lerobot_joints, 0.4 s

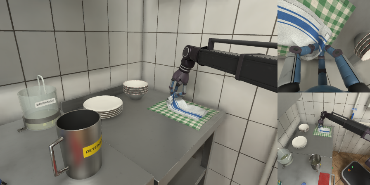R joints -12 200 200 10 -73 -31, 936 226 925, 26 23 -94, 70 62 34, 9, tips 0 -23 144, 4 -4 147, -6 -6 147. Torso joints 676. Camera 60 466 1254, 94 -5 -35, -4 -100 2
{"j1.pos": -11.7, "j2.pos": 199.9, "j3.pos": 199.9, "j4.pos": 10.3, "j5.pos": -72.7, "j6.pos": -31.3, "grip.pos": 6, "thumb_x.pos": 0.0, "thumb_y.pos": -23.0, "thumb_z.pos": 143.9, "index_x.pos": 4.5, "index_y.pos": -4.0, "index_z.pos": 147.3, "middle_x.pos": -5.5, "middle_y.pos": -5.6, "middle_z.pos": 147.3, "t1.pos": 676.4}

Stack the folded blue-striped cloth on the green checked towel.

{"j1.pos": -14.2, "j2.pos": 242.2, "j3.pos": 242.2, "j4.pos": 1.4, "j5.pos": -88.0, "j6.pos": -26.4, "grip.pos": 16, "thumb_x.pos": 0.0, "thumb_y.pos": -19.0, "thumb_z.pos": 142.5, "index_x.pos": -17.0, "index_y.pos": -9.9, "index_z.pos": 133.8, "middle_x.pos": 17.0, "middle_y.pos": -9.7, "middle_z.pos": 133.9, "t1.pos": 676.2}
